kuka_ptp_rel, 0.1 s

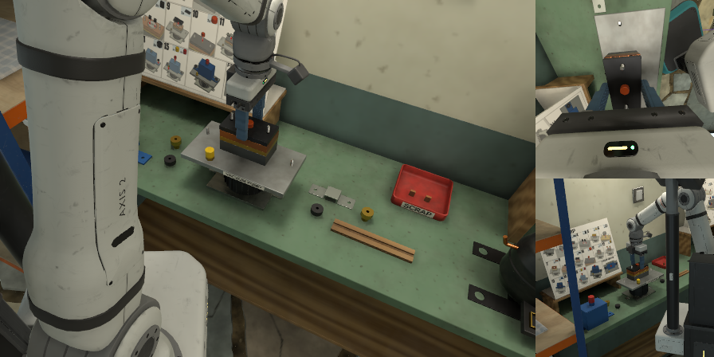R joints -65 13 111 0 56 -86, 253 410 167, 0 0 -100, -49 -87 0, 58. Torso joints 455. Base. Camera 206 -188 648, 11 68 -72, 99 -8 8

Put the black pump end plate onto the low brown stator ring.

GRIP(72.6)
